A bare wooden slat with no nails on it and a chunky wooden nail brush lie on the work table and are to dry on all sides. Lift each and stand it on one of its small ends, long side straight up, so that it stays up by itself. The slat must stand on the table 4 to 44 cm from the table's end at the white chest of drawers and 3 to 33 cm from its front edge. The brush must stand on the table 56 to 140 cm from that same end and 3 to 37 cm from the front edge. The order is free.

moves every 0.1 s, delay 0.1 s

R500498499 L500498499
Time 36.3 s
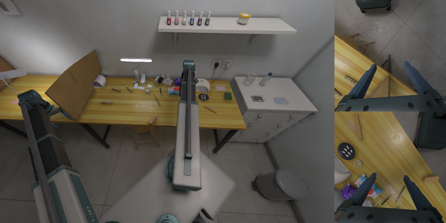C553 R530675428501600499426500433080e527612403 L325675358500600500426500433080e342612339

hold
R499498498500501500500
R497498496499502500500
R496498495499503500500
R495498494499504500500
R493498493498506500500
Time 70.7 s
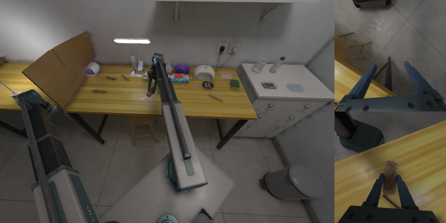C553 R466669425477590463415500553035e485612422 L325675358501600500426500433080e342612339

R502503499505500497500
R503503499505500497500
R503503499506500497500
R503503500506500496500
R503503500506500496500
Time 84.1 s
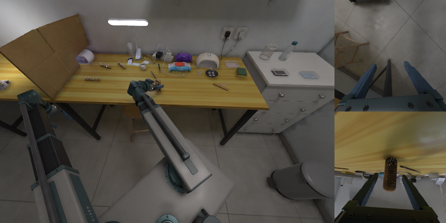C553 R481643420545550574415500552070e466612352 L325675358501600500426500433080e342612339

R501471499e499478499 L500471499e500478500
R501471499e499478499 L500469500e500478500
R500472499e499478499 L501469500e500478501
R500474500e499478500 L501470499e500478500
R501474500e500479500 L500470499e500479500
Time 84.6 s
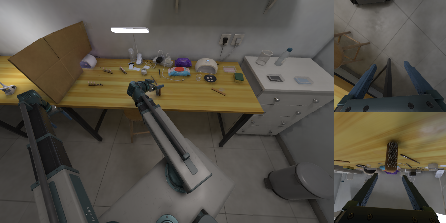C553 R481642420545549575415500552070e466612352 L325675358501600500426500433080e342612339

R501475499e500479500 L500471499e499479500
R500475499e500479500 L500471499e500479500
R500474499e500478500 L501470500e500478500
R501474500e500478500 L500470500e500478501
R501474500e500478500 L500470499e500478500
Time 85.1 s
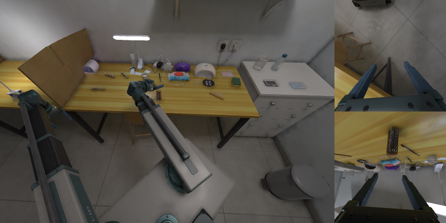C553 R481642420545549575415500552070e466613352 L325675358501600500426500433080e342613339

R500476499e500478501 L500472499e500478500
R500482499e501479501 L501478499e500479500
R501489499e501488501 L501486500e500488500
hold
hold
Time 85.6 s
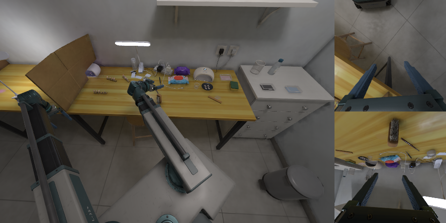C553 R481643420545551574415500552070e466612352 L325675358501600500426500433080e341612339

hold
hold
R501499500
R502500500499499500500
R503501501498499500500
R504501502498498500500
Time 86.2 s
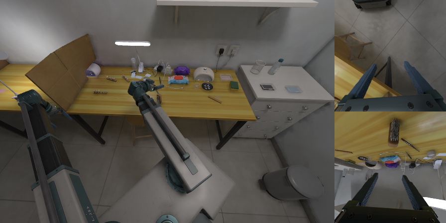C553 R481644420544551574414500551070e467612352 L325675358501600500426500433080e342612339

R506503503497497500500
R508504503496497499497
R509505505495497499500
R510507505494496499500
R512508506493495499500
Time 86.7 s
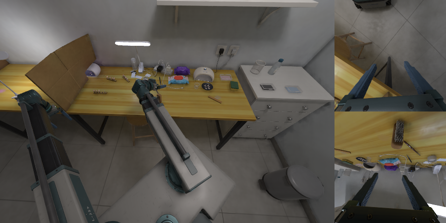C553 R485647423541556572412505546070e471612354 L325675358501600500426500433080e342612339

R513509506493495499500
R515509506492494499500
R516510506492493499497
R517511505491493499500
R518512506490493498500
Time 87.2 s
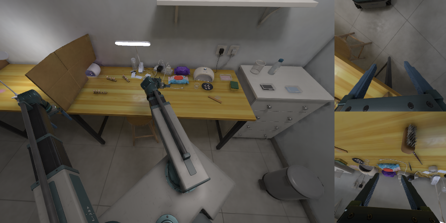C553 R494653427533567567407514533064e482612361 L325675358501600500426500433080e342612339

R520512505489493498500
R522512505489492498497
R524512504489492498500
R525512503488492498500
R526512503488491498500
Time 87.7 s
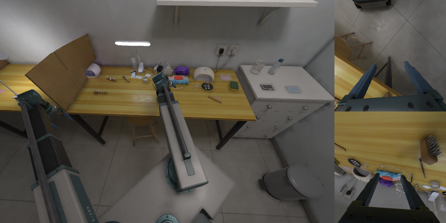C553 R504660430528577557404522517061e491612368 L325675358501600500426500433080e341612339

R527512502487491498496
R528511501487491498500
R529510500487491498500
R531509499487491498500
R531508499487490498496
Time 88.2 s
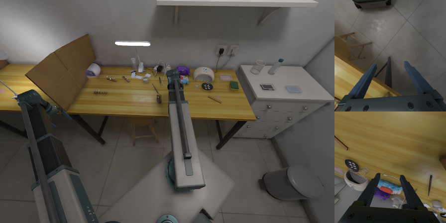C553 R520667431522588541404527494057e506612378 L325675358501600500426500433080e341612339

R532508498487490497500
R534506498486490497500
R534505497487491498500
R535504497487491498496
R535503497487491497500
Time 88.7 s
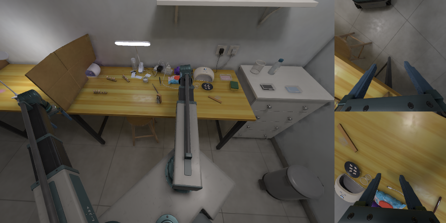C553 R538672430520596522409526469049e522612389 L325675358501600500426500433080e341612339

R535501497487491497500
R535500496488491498500
R535499496488491498497
R534498496488492498500
R534497497489492498500
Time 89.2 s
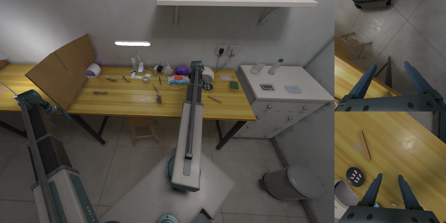C553 R557674429522598502417520448046e537612401 L325675358501600500426500433080e341612339

R533496497490492498500
R532496497490493498497
R530495497491494498500
R528495498491494498500
R527494498492494498500
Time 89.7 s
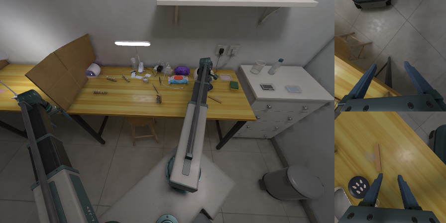C553 R576672428526595486426510433043e553612412 L325675358501600500426500433080e341612339

R525494498493494498500
R522494498494495499500
R520495499494496499497
R518495499495496499500
R515495499496497499500
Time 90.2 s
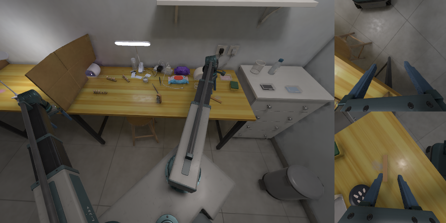C553 R588671427530593477433503426041e562612417 L325675358501600500426500433080e341612339

R512495499496498499500
R509496499497498499500
R507497499
R504497499499499500500
hold
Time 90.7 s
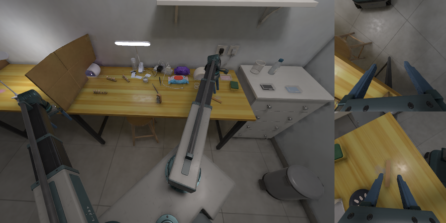C553 R592670427532591473435500424040e564612419 L325675358500600500426500433080e341612339

R500498499
hold
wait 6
R502498499501499500500
R503498500501498500500
R503498500500498500500
